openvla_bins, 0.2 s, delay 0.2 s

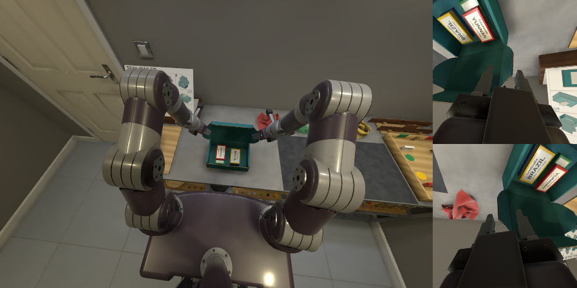R 227 -47 798, -21 10 97, -91 34 -24, 49. L -66 -75 813, 30 14 94, -81 -49 33, 49. Base. Head 6 58. Camera 859, 0 -53 -85

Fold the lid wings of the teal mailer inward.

147 127 139 141 101 81 138 110 123 141 140 156 174 141 128 128 128 128 128
